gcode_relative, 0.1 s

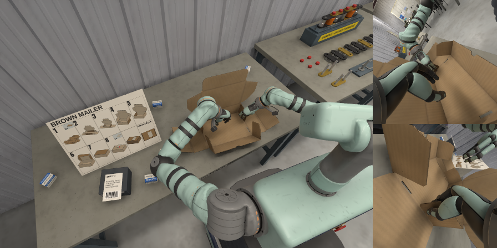R 511 -153 35, 26 0 -96, 3 100 0, 0, tips 14 34 104, 18 43 106, 4 44 104. L 462 26 134, 13 0 -99, -7 100 -1, 30, tips 13 -19 105, 18 -61 105, 3 -62 105. Base. Camera 26 354 896, 53 -18 -83, -35 -94 -2

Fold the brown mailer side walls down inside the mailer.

T2 G91 G1 X-9.4 Y20.5 Z-2.1 A0.3 B-2.2 C-1.6 S23.9
T2 M100 (thumb) 1.0 -3.5 -1.1
T2 M100 (index) 0.0 2.5 -1.0
T2 M100 (middle) 0.0 -0.3 -1.0
